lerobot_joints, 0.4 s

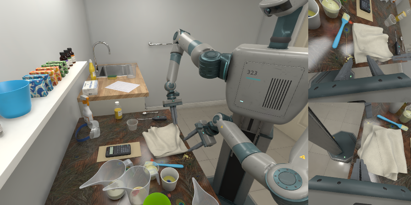R joints 70 138 -145 131 104 -20 -93, 10 -435 862, 30 37 -88, 75 -66 -3, 3. L joints 61 -13 -115 122 29 -69 112, 175 -266 873, -2 -57 -82, -56 -68 48, 56. Torso joints 796. Camera 862 -38 1508, -73 -50 -46, -56 83 0
{"right_j1.pos": 70.4, "right_j2.pos": 138.1, "right_j3.pos": -145.0, "right_j4.pos": 130.5, "right_j5.pos": 103.9, "right_j6.pos": -19.8, "right_j7.pos": -93.3, "right_grip.pos": 2, "left_j1.pos": 61.0, "left_j2.pos": -12.6, "left_j3.pos": -115.3, "left_j4.pos": 122.1, "left_j5.pos": 29.4, "left_j6.pos": -68.9, "left_j7.pos": 111.7, "left_grip.pos": 44, "t1.pos": 795.7}

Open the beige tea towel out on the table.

{"right_j1.pos": 78.9, "right_j2.pos": 143.9, "right_j3.pos": -146.8, "right_j4.pos": 128.2, "right_j5.pos": 96.4, "right_j6.pos": -28.1, "right_j7.pos": -89.9, "right_grip.pos": 4, "left_j1.pos": 64.6, "left_j2.pos": -13.5, "left_j3.pos": -115.4, "left_j4.pos": 122.7, "left_j5.pos": 31.2, "left_j6.pos": -71.8, "left_j7.pos": 110.0, "left_grip.pos": 44, "t1.pos": 795.5}
